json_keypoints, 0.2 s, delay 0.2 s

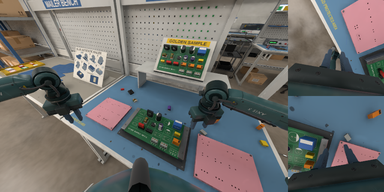R 375 -271 82, 4 -10 -99, 3 -99 10, 48. L 399 300 123, 1 0 -100, 35 -94 0, 26. Base. Camera 115 -3 479, 78 -2 -63, -3 -100 0
{"right": {"points": [370.1, -258.7, 201.7, 373.8, -237.0, 78.9, 375.7, -304.3, 85.7]}, "left": {"points": [398.4, 299.3, 243.2, 407.3, 278.2, 123.2, 391.4, 321.0, 123.2]}, "base": [0.0, 0.0, 0.000]}

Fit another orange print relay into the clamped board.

{"right": {"points": [411.2, -335.8, 197.1, 442.4, -336.1, 76.4, 394.7, -383.6, 83.1]}, "left": {"points": [398.6, 299.4, 243.0, 407.5, 278.2, 123.1, 391.6, 321.1, 123.0]}, "base": [-0.1, 0.3, 0.000]}
